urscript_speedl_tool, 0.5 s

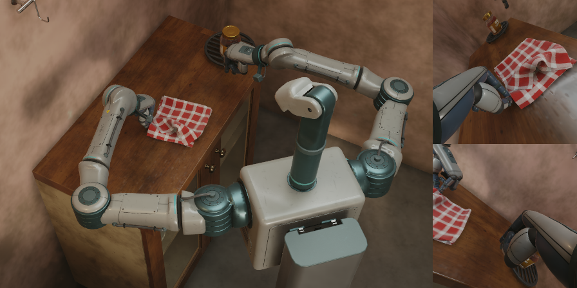R 56 1348 1341, -29 94 18, -79 -34 50, 0, tips 22 45 80, 18 50 119, 6 37 88, -8 32 78, -20 32 71. L -193 1431 1194, -1 100 -2, -41 -3 -91, 0, tips 15 -40 123, 17 -54 120, 6 -36 83, -8 -28 69, -16 -30 59. Camera 2358, 1 79 61, 100 -1 0

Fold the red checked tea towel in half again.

speedl(in_tool([0.000, 0.000, 0.000, 0.00, 0.00, 0.00]), a=5) # right
rq_move(255) # right
set_thumb([0.000, 0.000, 0.000]) # right
set_index([0.000, 0.000, 0.000]) # right
set_middle([0.000, 0.000, 0.000]) # right
set_ring([0.000, 0.000, 0.000]) # right
set_little([0.000, 0.000, 0.000]) # right
speedl(in_tool([-0.004, 0.009, -0.042, 0.09, 0.01, 0.00]), a=5) # left
rq_move(255) # left
set_thumb([0.000, 0.000, 0.000]) # left
set_index([0.000, 0.000, 0.000]) # left
set_middle([0.000, 0.001, -0.002]) # left
set_ring([0.000, 0.000, -0.004]) # left
set_little([0.000, -0.002, -0.003]) # left
